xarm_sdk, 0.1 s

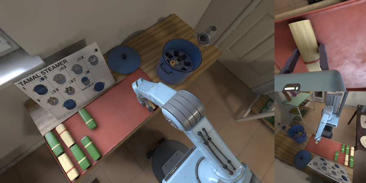R 564 3 842, -28 0 -96, 0 100 0, 57. Base. Camera 457 237 1655, 23 -30 -93, -65 -76 8
arm.set_servo_cartesian([564.1, 2.9, 842.4, 180.0, -16.1, 180.0])
arm.set_gripper_position(675)
base.move(0.0, 0.0, 0.0)

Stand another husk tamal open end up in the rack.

arm.set_servo_cartesian([559.6, 2.5, 842.9, 180.1, -7.3, 180.0])
base.move(-0.2, 0.0, 0.0)
